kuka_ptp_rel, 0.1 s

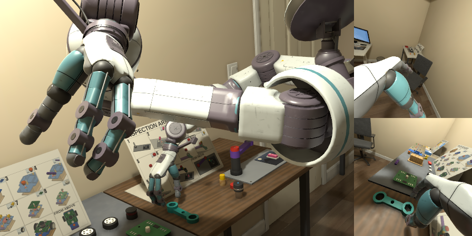R joints 121 7 -117 82 -45 37 139, 626 251 51, -21 -1 -98, -6 100 1, 57, tips 22 19 153, 34 97 155, 9 97 154. L joints 126 34 51 119 -97 -62 40, -49 818 583, -8 71 -70, 99 10 0, 119, tips 21 14 152, 30 -130 154, 6 -130 154. Torso joints 437. Base. Camera -489 946 720, 79 -55 -27, -59 -80 -10

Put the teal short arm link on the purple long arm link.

R: PTP_REL {A1 -0.47, A2 0.00, A3 -0.44, A4 0.26, A5 -0.30, A6 -0.72, A7 -0.06}
R: GRIP(50.4)
R: SET_thumb({thumb_x -0.9, thumb_y -9.0, thumb_z 1.0})
R: SET_index({index_x 1.0, index_y 2.3, index_z 1.0})
R: SET_middle({middle_x 0.0, middle_y 1.8, middle_z 1.0})
